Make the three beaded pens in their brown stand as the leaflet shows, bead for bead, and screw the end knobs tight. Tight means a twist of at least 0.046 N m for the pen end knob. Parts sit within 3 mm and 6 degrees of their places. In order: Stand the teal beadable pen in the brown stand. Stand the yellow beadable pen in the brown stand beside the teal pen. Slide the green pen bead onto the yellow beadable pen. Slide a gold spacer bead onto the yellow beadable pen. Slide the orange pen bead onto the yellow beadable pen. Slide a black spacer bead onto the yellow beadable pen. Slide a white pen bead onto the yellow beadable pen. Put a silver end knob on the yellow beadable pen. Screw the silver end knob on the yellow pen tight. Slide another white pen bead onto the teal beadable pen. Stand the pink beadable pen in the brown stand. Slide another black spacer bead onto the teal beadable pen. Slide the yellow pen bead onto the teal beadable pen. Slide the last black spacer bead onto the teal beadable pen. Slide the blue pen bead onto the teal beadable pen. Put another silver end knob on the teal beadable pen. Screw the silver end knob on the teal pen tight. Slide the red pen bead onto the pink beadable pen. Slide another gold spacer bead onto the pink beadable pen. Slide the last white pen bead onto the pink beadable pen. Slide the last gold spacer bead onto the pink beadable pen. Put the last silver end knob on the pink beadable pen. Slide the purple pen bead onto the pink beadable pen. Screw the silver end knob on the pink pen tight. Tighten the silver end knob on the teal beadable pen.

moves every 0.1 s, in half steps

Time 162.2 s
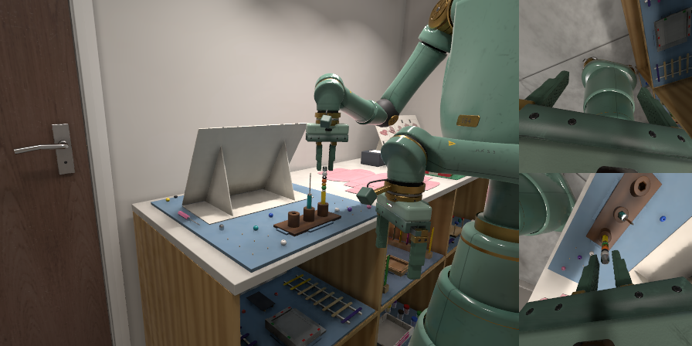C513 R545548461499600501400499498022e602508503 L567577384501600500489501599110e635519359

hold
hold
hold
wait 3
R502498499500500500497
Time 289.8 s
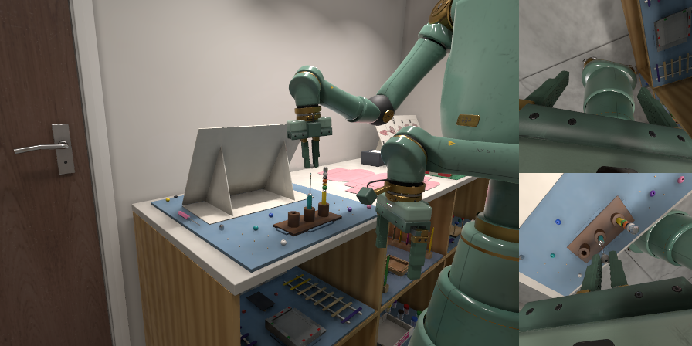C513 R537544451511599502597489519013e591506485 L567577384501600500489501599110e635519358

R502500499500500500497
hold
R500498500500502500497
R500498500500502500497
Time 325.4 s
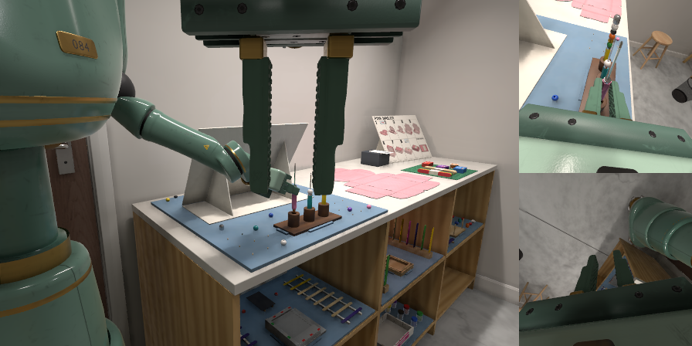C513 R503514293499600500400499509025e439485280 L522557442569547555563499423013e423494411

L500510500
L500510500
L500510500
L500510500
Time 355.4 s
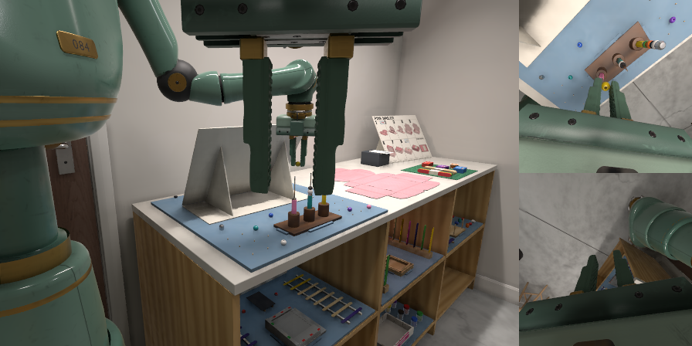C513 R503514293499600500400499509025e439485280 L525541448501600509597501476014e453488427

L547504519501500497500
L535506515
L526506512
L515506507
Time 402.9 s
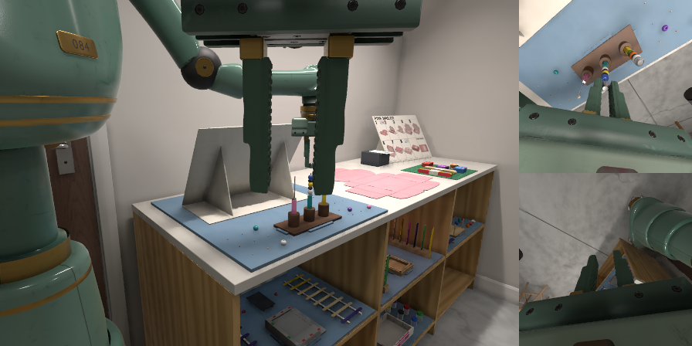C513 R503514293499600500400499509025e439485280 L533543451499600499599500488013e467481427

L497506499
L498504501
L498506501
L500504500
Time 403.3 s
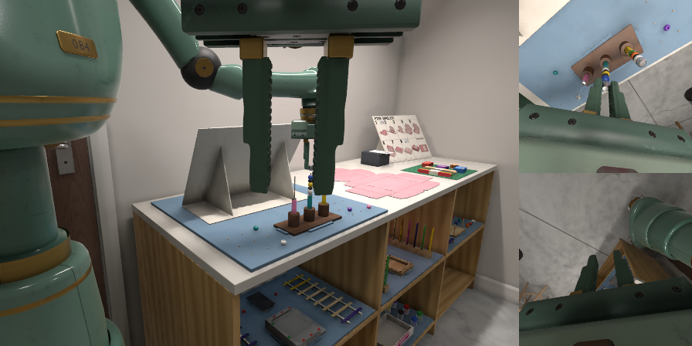C513 R503514293499600500400499509025e439485280 L533545451499600499599500488013e466481428

L499504498
L499506498
L498506501
L498504501
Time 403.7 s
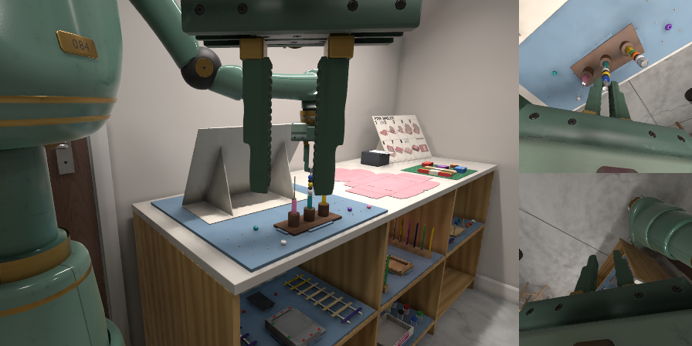C513 R503514293499600500400499509025e439485280 L533546451499600499599501488013e466481428

L498502501
hold
L500500500
hold
L500500500
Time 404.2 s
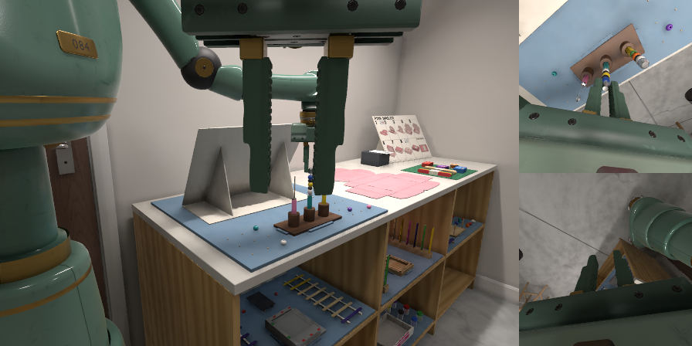C513 R503514293499600500400499509025e439485280 L533547451499600499599501488013e466481428

L500500500
hold
L500500500
hold
L498502501
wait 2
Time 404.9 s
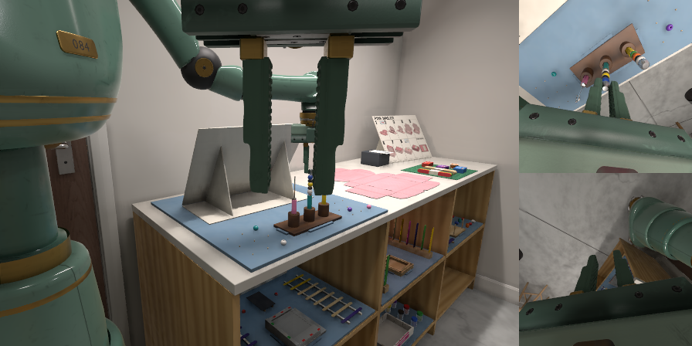C513 R503514293499600500400499509025e439485280 L533547451500600499599500488013e466481428

hold
L499502498
hold
L500500500
L498500501
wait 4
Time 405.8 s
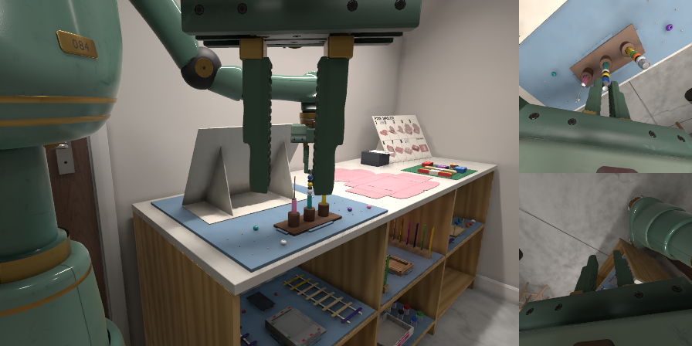C513 R503514293499600500400499509025e439485280 L533547451500600499599500488013e466481428

hold
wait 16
L500500500500506500500
L500500500500518500500
L500500500500528500500
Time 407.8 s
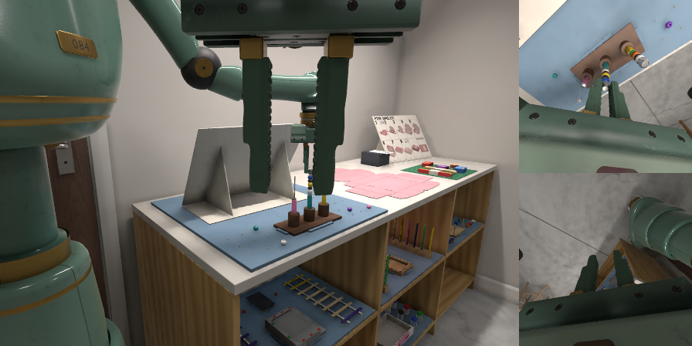C513 R503514293499600500400499509025e439485280 L533547451500600499598500482013e466481428

L498500501500530500500
L497500499500532500500
L499500498500532500500
L500500500500530500500
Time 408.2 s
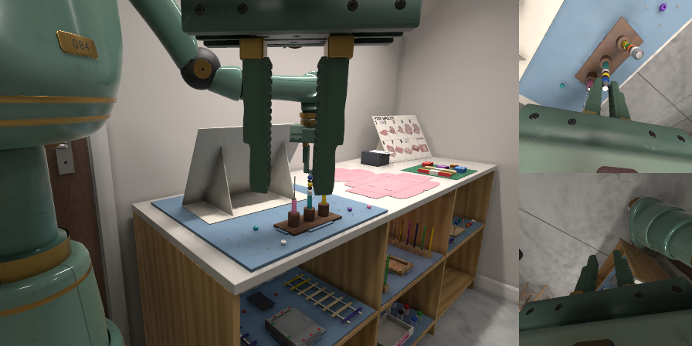C513 R503514293499600500400499509025e439485280 L533547451499600500591500459013e466481430

L498500501500530500500
L498500501500530500500
L500500500500532500500
L500500500500530500500
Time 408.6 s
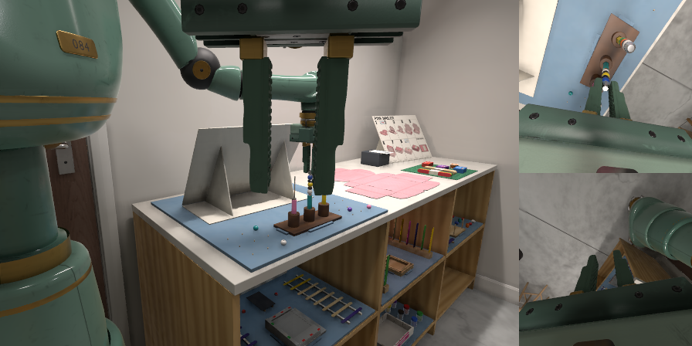C513 R503514293499600500400499509025e439485280 L533547451499600500580500439013e465481432

L500500500500530500500
L500500500500530500500
L500500500500530500500
L498500501500530500500
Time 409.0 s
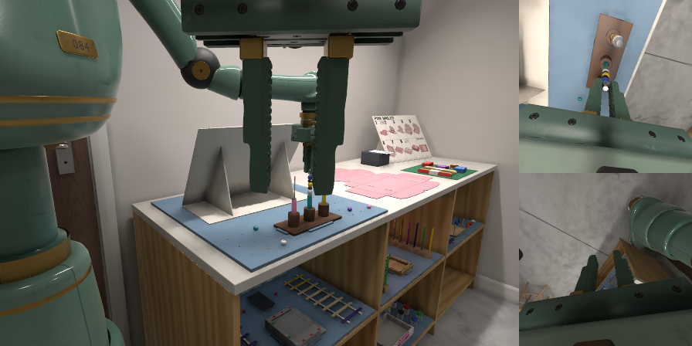C513 R503514293499600500400499509025e439485280 L534547452499600500564501423013e465480433

L498500501500532500500
L500500500500532500500
L500500500500530500500
L499500498500524500500
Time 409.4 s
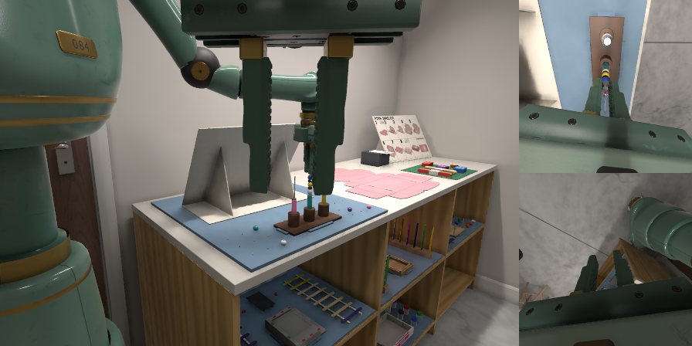C513 R503514293499600500400499509025e439485280 L534547452499600500544501410013e465480435

hold
L498500501500504500500
hold
hold
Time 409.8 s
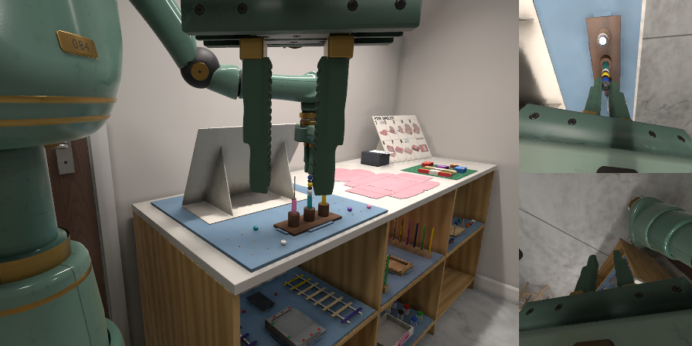C513 R503514293499600500400499509025e439485280 L534547452499600500539501408013e464480435

L500500500500514500500
L500500500501542502500
L498500501501564502500
L498500501500572500500
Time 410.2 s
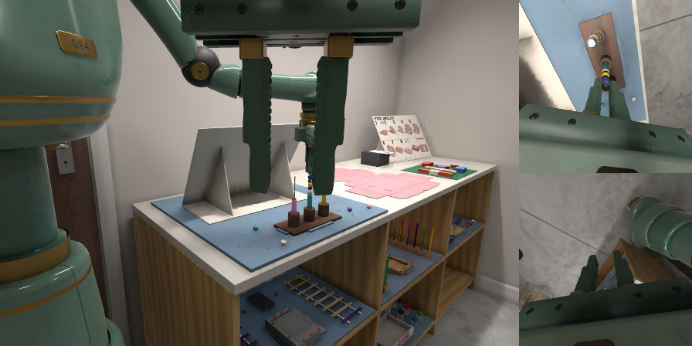C513 R503514293499600500400499509025e439485280 L534547452499600501513501401013e464479437

L497500499498572501500
L497500499498572501500
L499500498500572500500
L500500500500572500500
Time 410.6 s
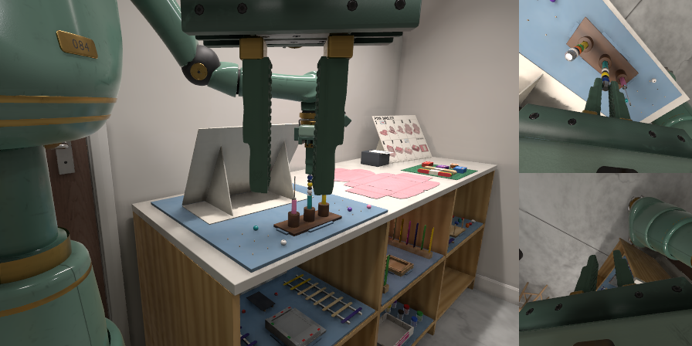C513 R503514293499600500400499509025e439485280 L535547451499600501460501408013e464478441

L500500500500574500500
L500500500500574500500
L498500501500572500500
L498500501498572501500
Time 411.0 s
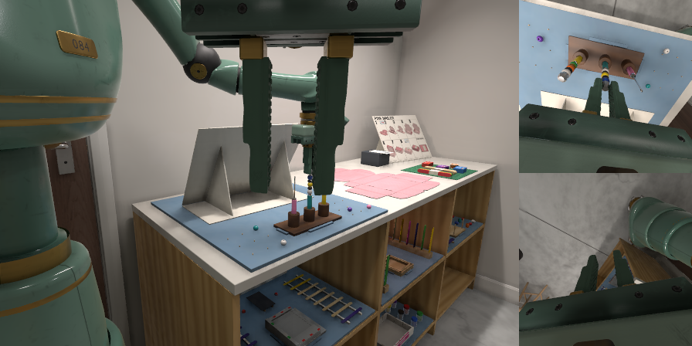C513 R503514293499600500400499509025e439485280 L535547451500600502418501443013e464477444

L498500501498572501500
L500500500500572500500
L499498498500572500500
L498498501500572500500
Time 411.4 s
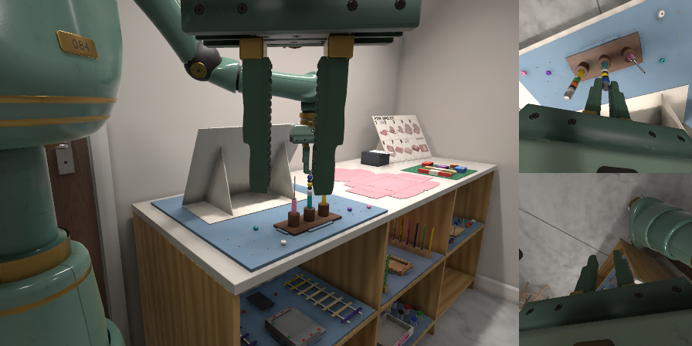C513 R503514293499600500400499509025e439485280 L536547450500600501400500493013e464475446

L500500500500572500497
L500500500500572500500
L498500501498572501500
L498500501498572501500
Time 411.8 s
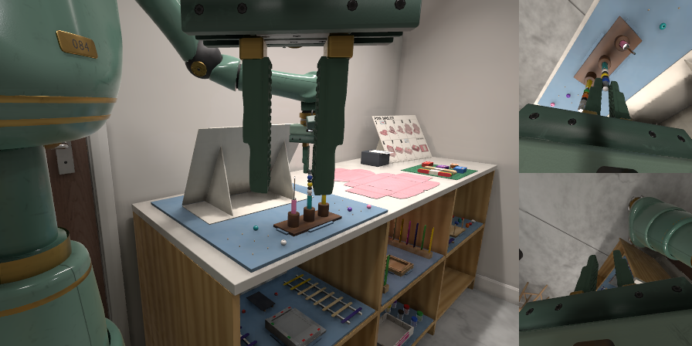C513 R503514293499600500400499509025e439485280 L535547450500600501411500545012e464474448

L498500501500572500500
L500500500500572500500
L500500500500572500500
L498500501500572500500
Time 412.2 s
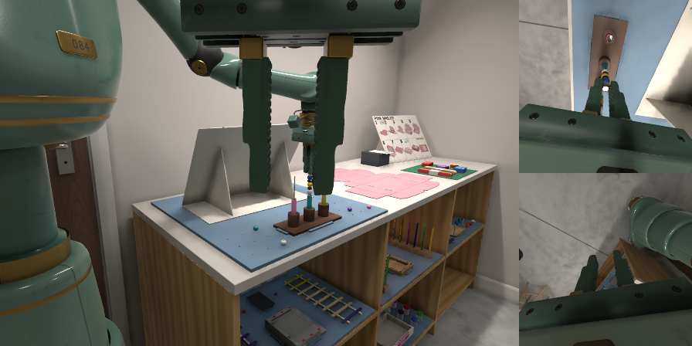C513 R503514293499600500400499509025e439485280 L535547449501600500447500585012e465472450

L498500501500572500500
L500500500500574500500
L500500500498572501500
L500500500498560501500
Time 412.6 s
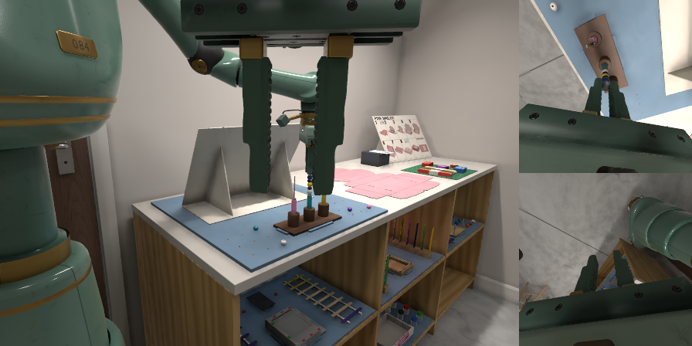C513 R503514293499600500400499509025e439485280 L534547449501600500499500600012e465471452

L500500500500530500500
hold
L498500501
hold
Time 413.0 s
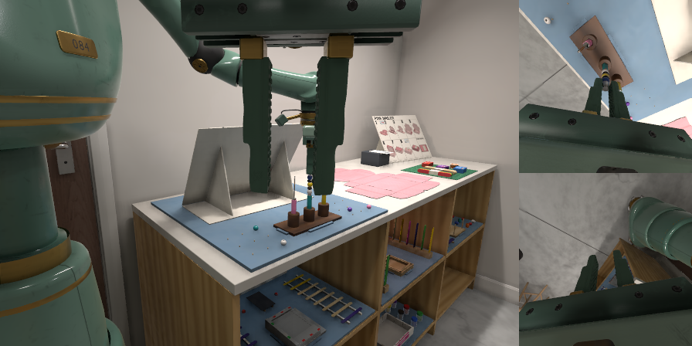C513 R503514293499600500400499509025e439485280 L534547449501600500512500599012e465470452

L500500500500500500509
hold
hold
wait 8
L500498500500488500500
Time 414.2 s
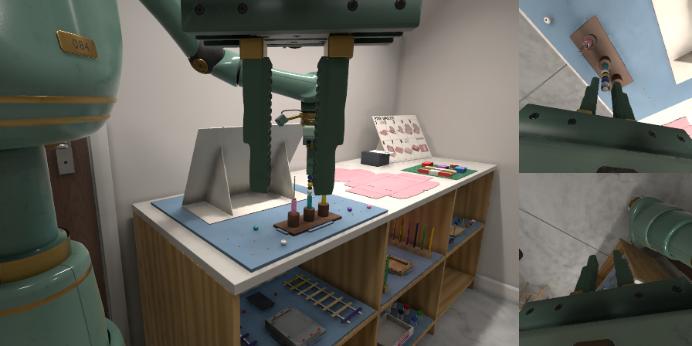C513 R503514293499600500400499509025e439485280 L534548449500600500512500599021e465470452

L500498500500464500500
L500498500500446500500
L497500499500438500500
L497500499500438500500
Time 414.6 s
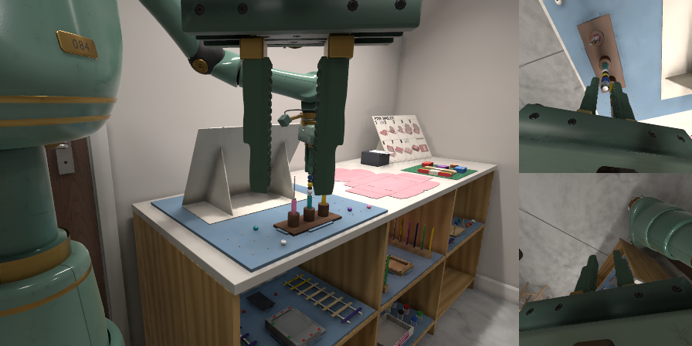C513 R503514293499600500400499509025e439485280 L534547449501600500477500597021e465471451

L500500500500438500500
L500498500500438500500
L499498498500440500500
L499500498500440500500
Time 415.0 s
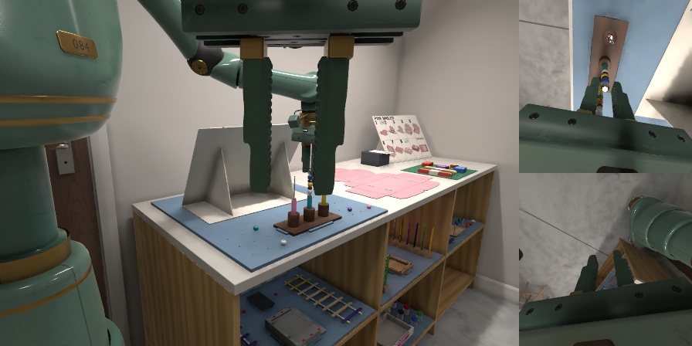C513 R503514293499600500400499509025e439485280 L535547449501600500436501577021e465472450

L500500500502438499500
L498500501502438499500
L500498500500438500500
L500498500500438500500
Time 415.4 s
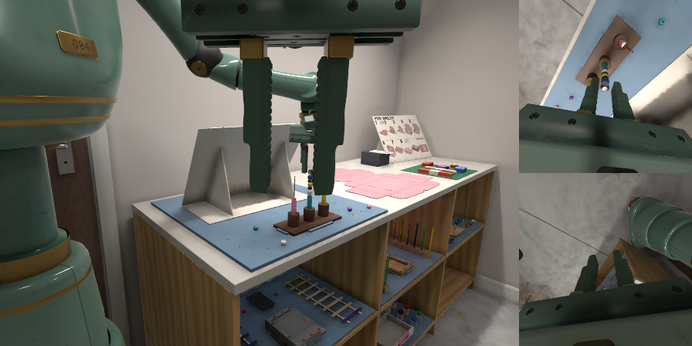C513 R503514293499600500400499509025e439485280 L535547450501600501408500540021e464473449

L500500500500438500500
L500500500500438500500
L498500501500438500500
L498498501500438500500
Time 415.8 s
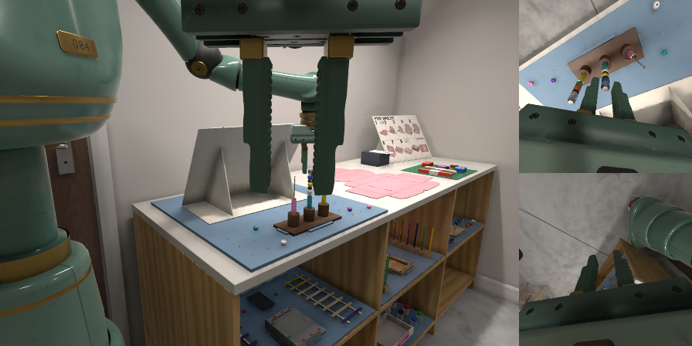C513 R503514293499600500400499509025e439485280 L536547450500600501400501495021e464474448

L497498499500438500500
L499500498500438500500
L500500500500438500500
L500498500500438500500
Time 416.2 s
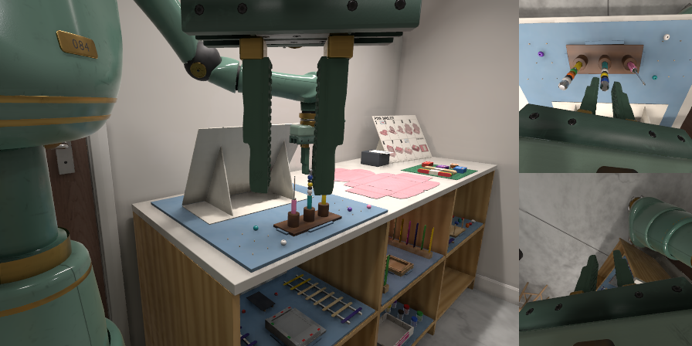C513 R503514293499600500400499509025e439485280 L536547451500600501413501450021e464475446

L500500500500440500500
L500500500500438500500
L500498500500438500500
L500498500500438500500
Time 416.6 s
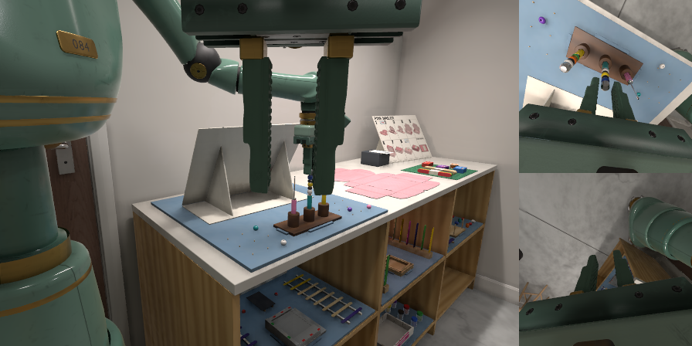C513 R503514293499600500400499509025e439485280 L535547451500600501445500417021e464476444

L500500500500440500500
L500500500500438500500
L500498500500448500500
hold
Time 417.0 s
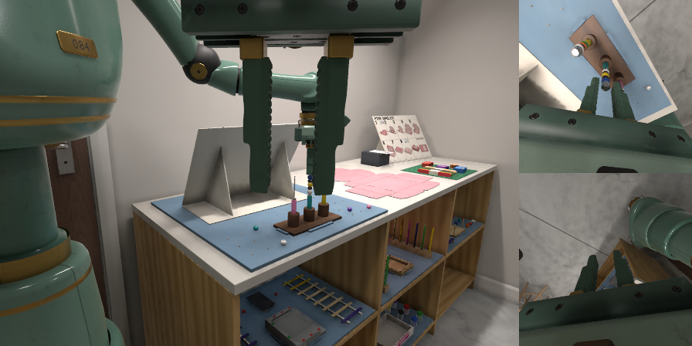C513 R503514293499600500400499509025e439485280 L535547452499600500485500401021e464477442

L500500500500494500500
L500500500
hold
L497498499
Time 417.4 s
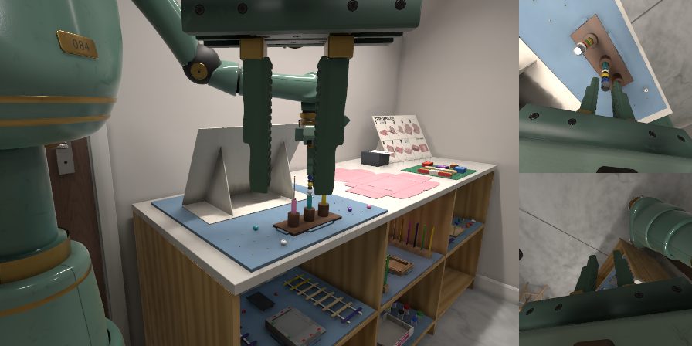C513 R503514293499600500400499509025e439485280 L535547452499600500488500401021e464477442

hold
hold
hold
L500500500500500500497
L500500500500500500497
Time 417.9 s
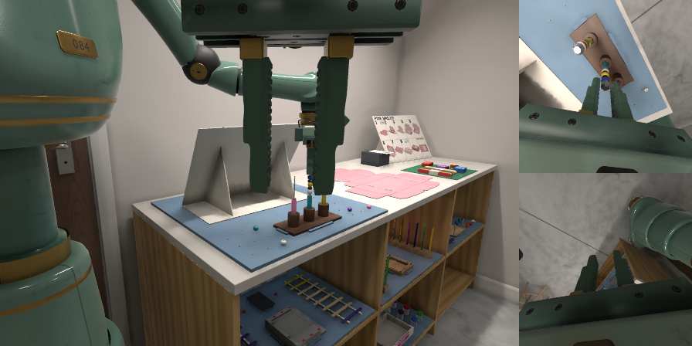C513 R503514293499600500400499509025e439485280 L535548452499600500488500401018e464478442

L500498500500500500497
hold
L500500500500500500497
hold
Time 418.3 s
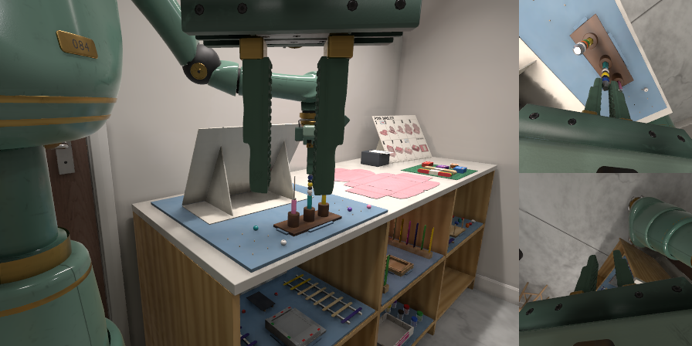C513 R503514293499600500400499509025e439485280 L535547452499600500488500401013e464477442

L498500501500500500497
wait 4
L499500498500500500497
hold
hold
L500500500
hold
hold
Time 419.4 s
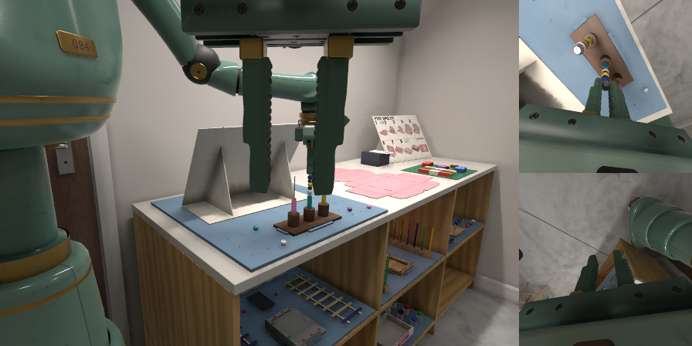C513 R503514293499600500400499509025e439485280 L535547452499600500488500401012e464477442

hold
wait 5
L500500500500516500500
L500500500500546500500
L498500501500570500500
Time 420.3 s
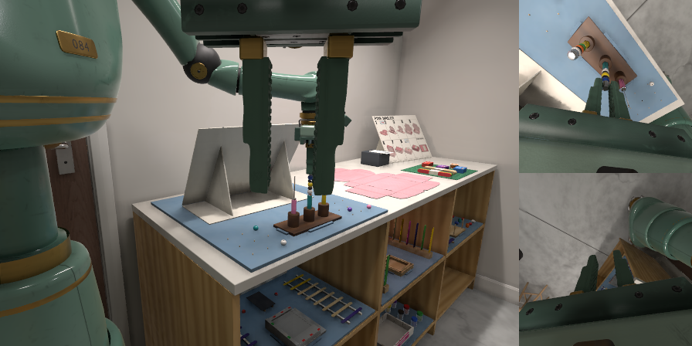C513 R503514293499600500400499509025e439485280 L535547451499600501466500406012e464477443

L497500499500578500500
L497500499500580500500
L500500500500580500500
L500500500500580500500
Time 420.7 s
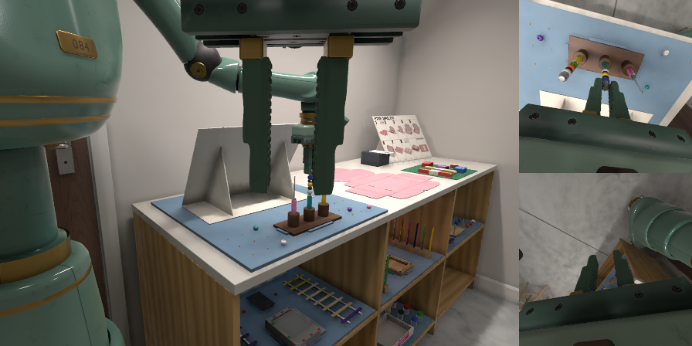C513 R503514293499600500400499509025e439485280 L536547451500600501419501442012e464475446

L498500501500580500500
L497500499498580501500
L498500501498580501500
L500500500500580500500
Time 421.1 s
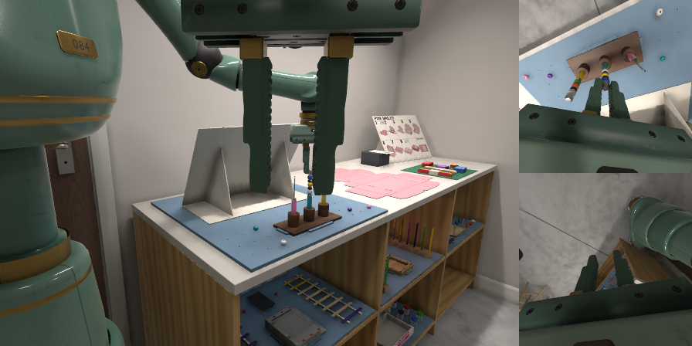C513 R503514293499600500400499509025e439485280 L536547450500600501400500498012e464474448

L498500501500578500500
L498500501500578500500
L500498500500580500500
L500498500500580500500
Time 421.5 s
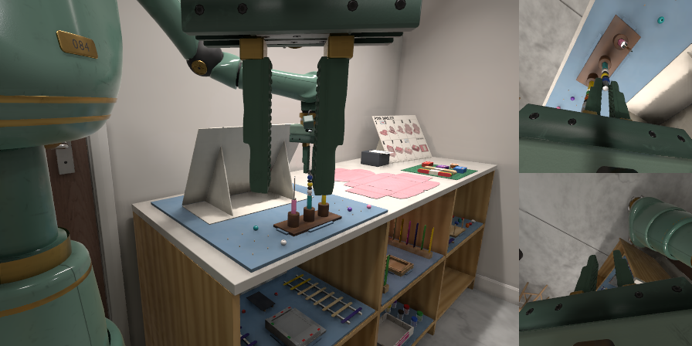C513 R503514293499600500400499509025e439485280 L535547449501600501412500548012e465472450

L500498500500580500500
L500498500500580500500
L500498500500580500500
L498500501500578500500
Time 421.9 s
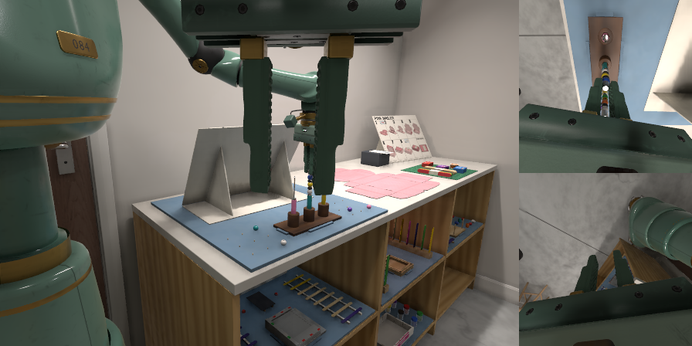C513 R503514293499600500400499509025e439485280 L535547449501600500461500592012e465471452

L498500501500580500500
L498500501500582500500
L500498500500566500500
L500498500500534500500
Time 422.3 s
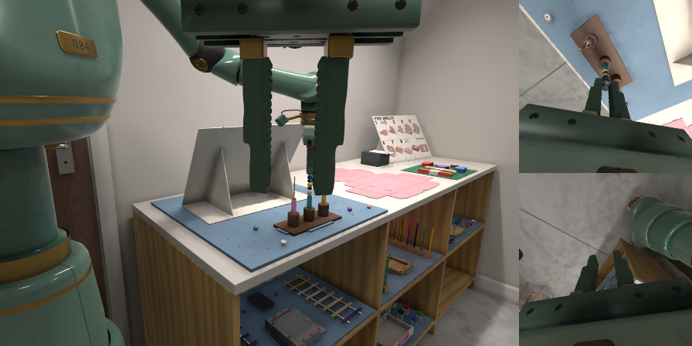C513 R503514293499600500400499509025e439485280 L534547449501600500512500599012e465469453

hold
hold
L500498500500500500509
hold
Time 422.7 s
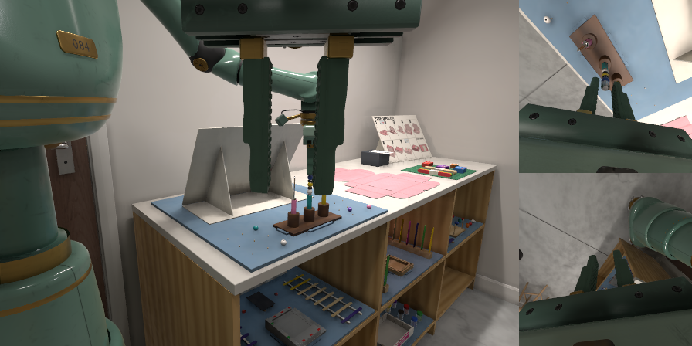C513 R503514293499600500400499509025e439485280 L534547449501600500513500599021e466469453

hold
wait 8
L498500501500488500500
L497500499500464500500
L497500499500446500500
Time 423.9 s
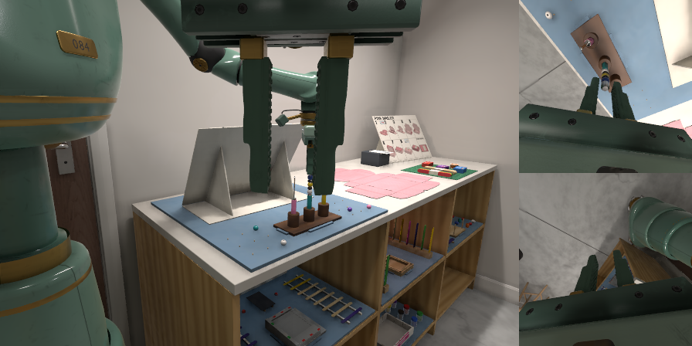C513 R503514293499600500400499509025e439485280 L534547449501600500501500600021e465470453

L500500500500438500500
L500500500500436500500
L500498500500438500500
L497498499500438500500
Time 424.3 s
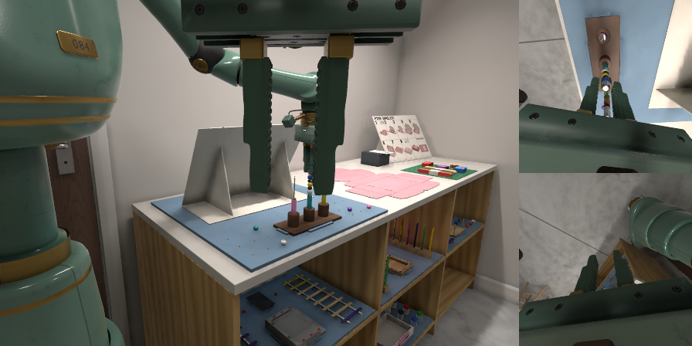C513 R503514293499600500400499509025e439485280 L535547449501600500461500592021e465470452

L497500499500438500500
L500500500500440500500
L500500500500438500500
L500498500500438500500
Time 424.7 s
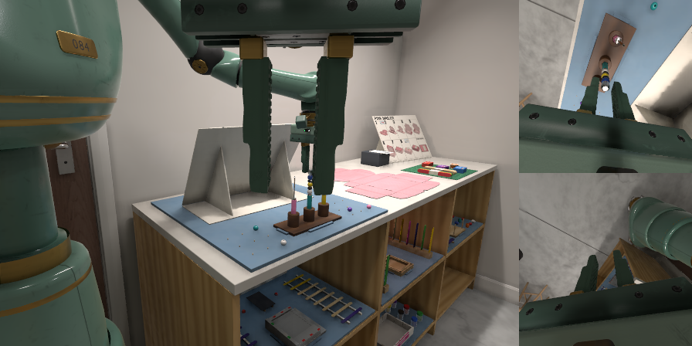C513 R503514293499600500400499509025e439485280 L535547449501600500420500561021e465471451

L500498500500438500500
L499498498501438502500
L497500499501438502500
L500500500502438499500
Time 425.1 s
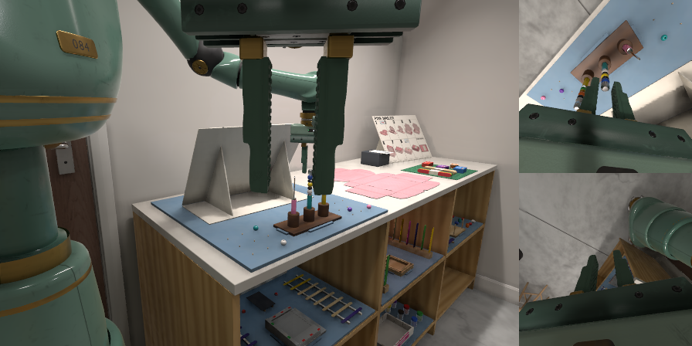C513 R503514293499600500400499509025e439485280 L536547450500600501402500519021e465472450

L500500500502438499500
L500498500500438500500
L498498501500438500500
L498500501500438500500
